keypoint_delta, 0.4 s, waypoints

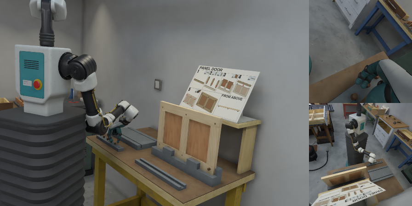R -216 565 1587, 1 100 -1, -93 1 36, 32, tips 15 23 124, 24 70 125, 6 70 125, -10 40 66, -22 39 59. Base. Camera 607, 1 19 98, 100 -8 0

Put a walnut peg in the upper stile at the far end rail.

R501502500496500500505501496t500500500r500500499l500500499 B500500500
